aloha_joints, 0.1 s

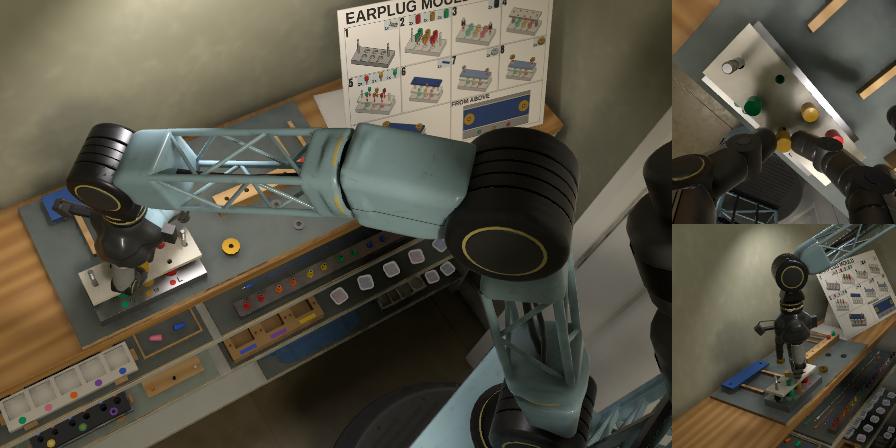R joints -21 19 5 97 -6 64 90, 647 254 96, 3 -5 -100, 48 -88 6, 10, tips 0 -18 175, 30 95 176, 0 15 179, -30 95 176. Torso joints 260. Camera 187 508 1108, 25 -44 -86, -74 -66 12
[-0.367, 0.338, 0.085, 1.689, -0.099, 1.116, 1.564, 0.07, 0.000, -0.018, 0.175, 0.030, 0.095, 0.176, 0.000, 0.015, 0.179, -0.030, 0.095, 0.176, 0.260]

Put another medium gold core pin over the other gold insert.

[-0.367, 0.340, 0.084, 1.693, -0.099, 1.109, 1.565, 0.00, 0.000, -0.015, 0.174, 0.030, 0.101, 0.173, 0.000, 0.009, 0.177, -0.030, 0.101, 0.173, 0.260]
